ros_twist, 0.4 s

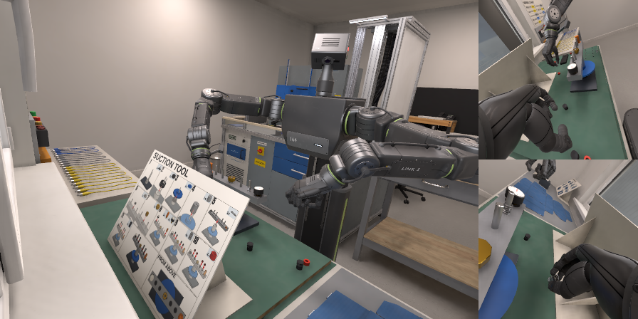R 551 -77 938, -2 4 -100, 46 89 3, 7, tips 12 29 104, 20 50 105, 5 48 105, -8 35 53, -17 34 47. L 440 211 982, -21 -16 -96, -57 82 0, 17, tips 14 -19 90, 14 -60 92, 5 -37 62, -8 -34 55, -18 -33 50. Base. Camera 998 533 1273, -66 -70 -27, -74 67 8

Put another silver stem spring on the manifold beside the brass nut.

right_twist: {linear: {x: -0.147, y: 0.056, z: 0.143}, angular: {x: -0.08, y: -0.01, z: -0.13}}
right_gripper: {position: 0.004}
right_thumb: {thumb_x: 0.000, thumb_y: 0.000, thumb_z: 0.000}
right_index: {index_x: 0.000, index_y: 0.000, index_z: 0.000}
right_middle: {middle_x: 0.000, middle_y: 0.000, middle_z: 0.000}
right_ring: {ring_x: 0.000, ring_y: 0.000, ring_z: 0.000}
right_little: {little_x: 0.000, little_y: 0.000, little_z: 0.000}
left_twist: {linear: {x: 0.000, y: -0.001, z: 0.000}, angular: {x: 0.00, y: 0.00, z: 0.00}}
left_gripper: {position: 0.017}
left_thumb: {thumb_x: 0.000, thumb_y: 0.000, thumb_z: 0.000}
left_index: {index_x: 0.000, index_y: 0.000, index_z: 0.000}
left_middle: {middle_x: 0.000, middle_y: 0.000, middle_z: 0.000}
left_ring: {ring_x: 0.000, ring_y: 0.000, ring_z: 0.000}
left_little: {little_x: 0.000, little_y: 0.000, little_z: 0.000}
cmd_vel: {linear: {x: 0.000, y: 0.000}, angular: {z: 0.000}}
